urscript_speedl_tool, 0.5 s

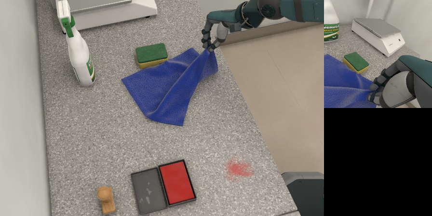R 107 697 670, -28 95 -16, -51 0 86, 4, tips 15 38 124, 21 55 126, 5 57 125. Camera 823, -3 83 55, 100 4 0

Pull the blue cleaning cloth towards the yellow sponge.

speedl(in_tool([-0.059, 0.113, 0.119, -0.02, -0.03, 0.04]), a=5)
rq_move(249)
set_thumb([0.000, -0.002, 0.001])
set_index([0.000, 0.000, 0.000])
set_middle([0.000, 0.000, 0.000])
